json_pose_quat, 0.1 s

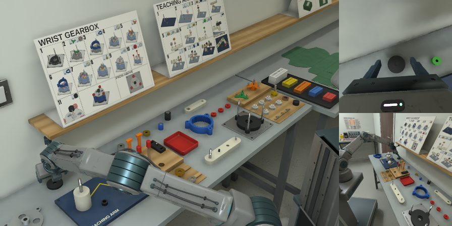R 625 -503 46, 16 -55 -82, -96 -27 0, 82. Base. Camera 473 632 989, -21 -82 -54, -97 25 0
{"arm": {"position": [0.625, -0.503, 0.046], "rotation": [0.182, 0.761, -0.575, 0.240], "gripper": 0.082}, "base": [0.000, 0.000, 0.000]}

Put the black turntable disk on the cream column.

{"arm": {"position": [0.625, -0.504, 0.039]}}
